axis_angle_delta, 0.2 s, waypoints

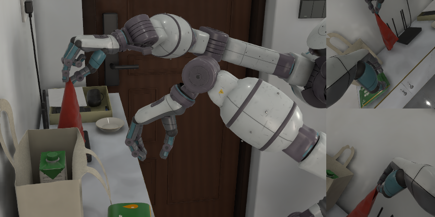R 1068 160 1277, 59 15 -79, 77 19 61, 0, tips 22 49 151, 27 66 153, 9 56 79. L 863 356 1130, 0 0 -100, -96 26 0, 34, tips 21 -31 153, 30 -85 155, 6 -85 154. Camera 1044 1404 1679, -18 -91 -37, -98 19 1

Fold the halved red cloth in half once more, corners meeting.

right position: 0.0 0.0 0.0; thumb: 0.2 1.8 -0.7; index: 0.1 -1.6 -0.7; middle: 0.0 0.0 0.0
left position: 0.0 0.0 0.0; thumb: 0.0 0.0 0.0; index: 0.0 -0.1 0.0; middle: 0.0 0.0 0.0
